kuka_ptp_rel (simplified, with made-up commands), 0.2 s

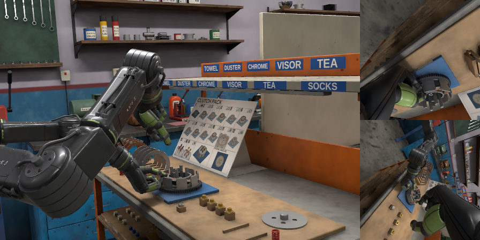R joints 86 69 -49 101 112 -82 -62, 463 -294 231, 50 0 -87, 0 100 0, 27, tips 15 18 124, 15 75 125, 6 44 74, -10 40 66, -21 39 60. L joints 86 0 -92 91 39 -83 -81, 557 -99 65, 99 -1 -13, 13 17 98, 0, tips 15 -38 124, 17 -50 125, 6 -45 63, -10 -43 56, -22 -42 51. Torso joints 333. Base. Camera 70 -1104 398, 48 87 -14, 87 -49 -5

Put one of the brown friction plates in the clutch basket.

R: GRIP(26.5)
